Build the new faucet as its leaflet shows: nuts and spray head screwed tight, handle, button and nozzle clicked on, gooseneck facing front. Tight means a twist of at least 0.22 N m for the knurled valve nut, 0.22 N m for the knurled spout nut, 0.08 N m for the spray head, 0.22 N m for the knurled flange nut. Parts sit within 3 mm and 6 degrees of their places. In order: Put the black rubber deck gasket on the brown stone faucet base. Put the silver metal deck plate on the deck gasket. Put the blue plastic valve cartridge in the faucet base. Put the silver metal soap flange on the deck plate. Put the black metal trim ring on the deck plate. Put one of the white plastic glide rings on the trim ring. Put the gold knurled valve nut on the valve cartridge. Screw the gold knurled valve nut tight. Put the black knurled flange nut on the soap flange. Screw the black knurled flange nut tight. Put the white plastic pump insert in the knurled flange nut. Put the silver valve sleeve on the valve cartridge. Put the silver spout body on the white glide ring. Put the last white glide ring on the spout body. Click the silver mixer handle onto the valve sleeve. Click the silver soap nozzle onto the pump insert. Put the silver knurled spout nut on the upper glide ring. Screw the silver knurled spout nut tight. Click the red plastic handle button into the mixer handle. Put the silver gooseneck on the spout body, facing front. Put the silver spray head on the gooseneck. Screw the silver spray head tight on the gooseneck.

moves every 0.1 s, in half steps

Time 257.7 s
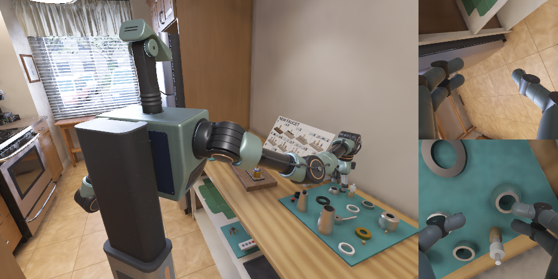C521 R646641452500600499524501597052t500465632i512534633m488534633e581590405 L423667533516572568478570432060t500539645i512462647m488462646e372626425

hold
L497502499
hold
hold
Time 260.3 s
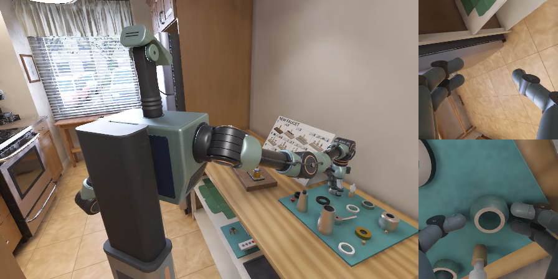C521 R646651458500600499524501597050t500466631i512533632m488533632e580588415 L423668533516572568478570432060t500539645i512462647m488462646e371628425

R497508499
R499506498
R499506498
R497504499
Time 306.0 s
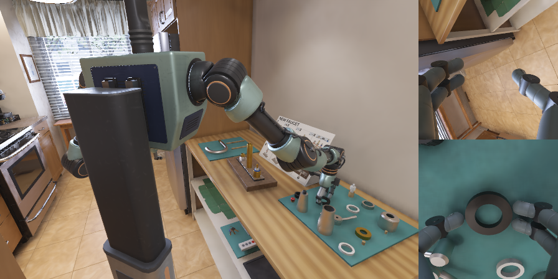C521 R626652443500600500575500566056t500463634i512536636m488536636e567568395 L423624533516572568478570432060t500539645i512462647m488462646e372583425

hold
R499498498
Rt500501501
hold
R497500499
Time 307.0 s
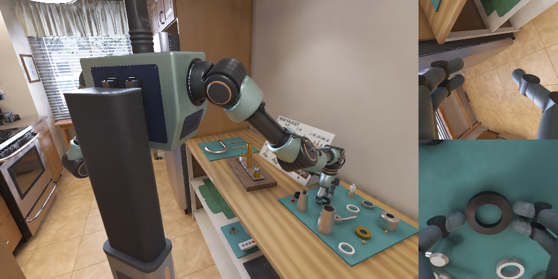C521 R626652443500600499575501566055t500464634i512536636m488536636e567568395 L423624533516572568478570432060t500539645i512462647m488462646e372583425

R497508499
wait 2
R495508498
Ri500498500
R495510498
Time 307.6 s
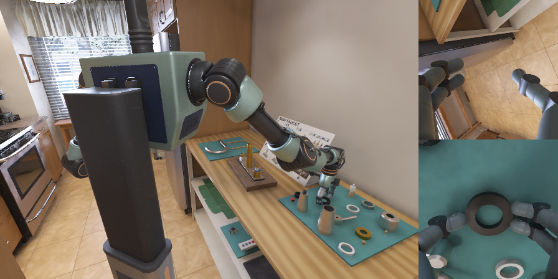C521 R626652443500600500575500566050t500466633i512534634m488533634e567568396 L423624533516572568478570432060t500539645i512462647m488462646e372583425

hold
Rt500503499i500498499m500498499
hold
Rt500501499
Rt500503499i500497499m500497499
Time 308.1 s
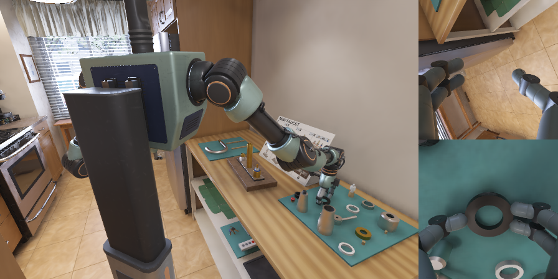C521 R626653443500600500575500566048t500467632i512533633m488533633e567568396 L423624533516572568478570432060t500539645i512462647m488462646e372583425

R496508495t500508498i500493499m500493499
Rt500512497i500491498m500490498
R496508495m500491498
R496510495t500512496i500490497m500490497
hold
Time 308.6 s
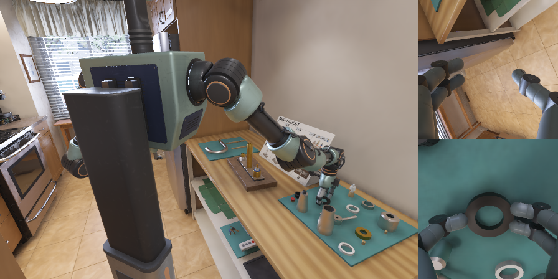C521 R626653443500600500575500566047t500468632i512532633m488532633e567568397 L423624533516572568478570432060t500539645i512462647m488462646e372583425

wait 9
R496510495
hold
hold
R498502496
R496504495
R496502495
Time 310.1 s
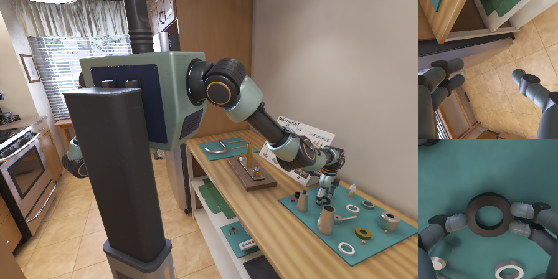C521 R626653443500600500575500566047t500468631i512532632m488532632e567568397 L423624533516572568478570432060t500539645i512462647m488462646e372583425

R496498495
R496494495
R497490497
R497486499
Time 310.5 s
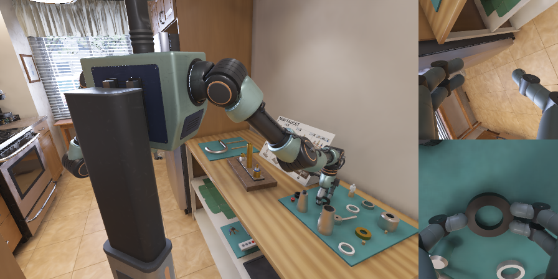C521 R626653443500600500575501566047t500468632i512532632m488532632e567568395 L423624533516572568478570432060t500539645i512462647m488462646e372583425

R497484499
R497486499
R497488499
R499492498
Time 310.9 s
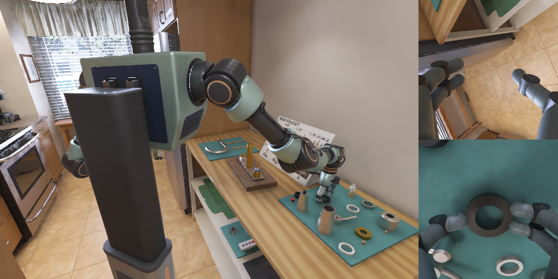C521 R626650443500600500575500566047t500468632i512532632m488532632e568568394 L423624533516572568478570432060t500539645i512462647m488462646e372583425

R499492498
hold
hold
hold
R499492498 L497494499
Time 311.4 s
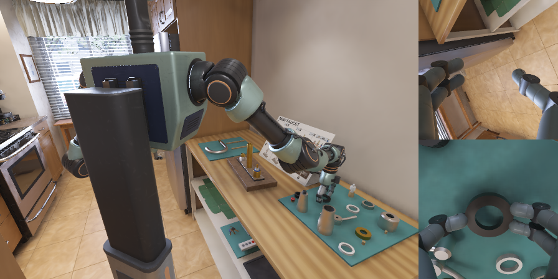C521 R626650443500600500575500566047t500468632i512532632m488532632e568568393 L423624533516572568478570432060t500539645i512462647m488462646e372583425

R499478498t500512495i500491498m500491498e501482502 L497482499e501482502
R497462499e501464502 L497464499e502464499
R497452499e499454503 L497454499e502454499
R497454499e499456503 L497454497e502456499
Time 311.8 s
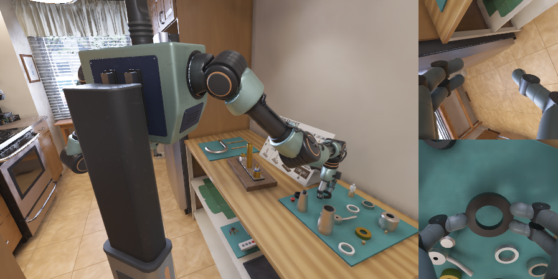C521 R626643443500600500575500566047t500468632i512532633m488532633e568562393 L423618533516571568478570432060t500539645i512462647m488462646e372577425

R497460499e499460503 L497462497e502462499
R497476499 L497480499
hold
hold
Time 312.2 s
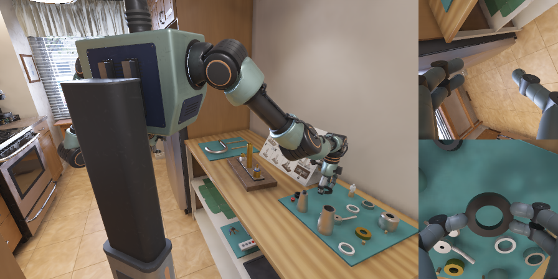C521 R626638443500600500575500566047t500468632i512532633m488532633e568557393 L423613533516572568478570432060t500539645i512462647m488462646e372572425

hold
hold
R493480503
R489462509
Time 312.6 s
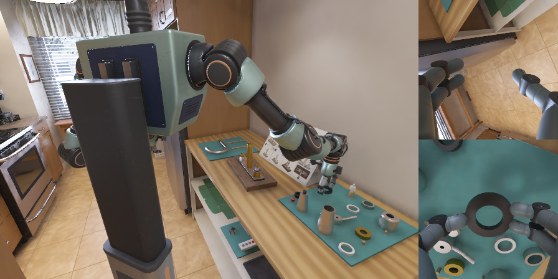C521 R626637443500600500575501566047t500468632i512532633m488532633e568557393 L423613533516572568478570432060t500539645i512462647m488462646e372572425

R485440515
R481430521
R472436531
R465450541
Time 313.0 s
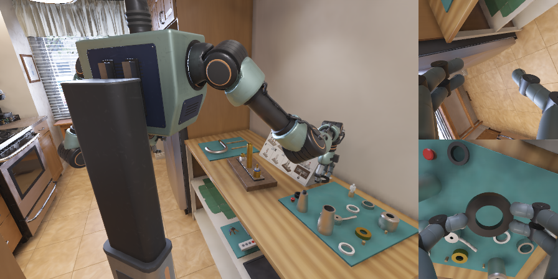C521 R622625448500600500575500566047t500468632i512532633m488532633e569557389 L423613533516572568478570432060t500539645i512462647m488462646e371572425

R456462551
R451468555
R449470554499500498500
R447470554
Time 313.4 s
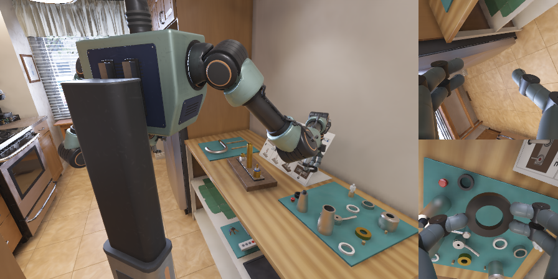C521 R613618459500600499575500566047t500468632i512532633m488532633e565560395 L423613533516572568478570432060t500539645i512462647m488462646e372572425

R447470554
R449470554498500501500t500512494
R448468556
R448468558 L499498498
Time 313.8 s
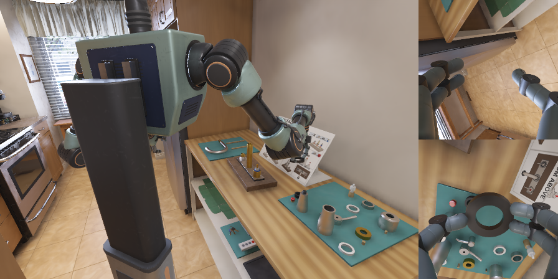C521 R602612471501600499575500566047t500468631i512532633m488532633e559562405 L423613533516572568478570432060t500539645i512462647m488462646e372572425

R450470557
R448470558499500498500
R447472554
R444474553
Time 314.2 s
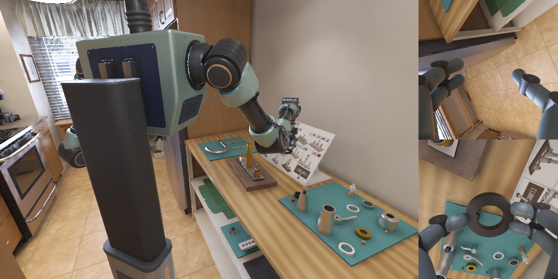C521 R592607483501600498575500566047t500468631i512532633m488532633e552563416 L423613533516572568478570432060t500539645i512462647m488462646e372572425

R442480552
R437488552
R434494551
R436494548
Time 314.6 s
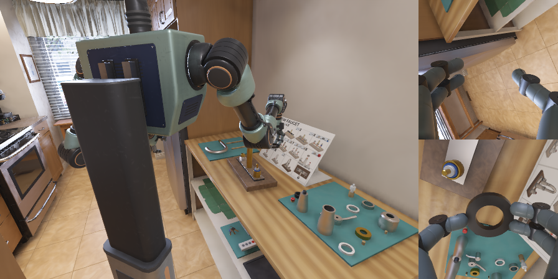C521 R579604495501600498575500566047t500468631i512532633m488532633e543562426 L423613533516572568478570432060t500539645i512462647m488462646e372572425

R437494547
R437494546
R435494546
R437498546
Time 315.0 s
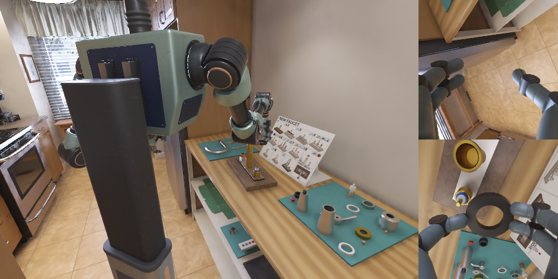C521 R566603505501600498575500566047t500468631i512532633m488532633e533561434 L423613533516572568478570432060t500539645i512462647m488462646e372572425

R442504537
R446508527
R459510515
R469506509
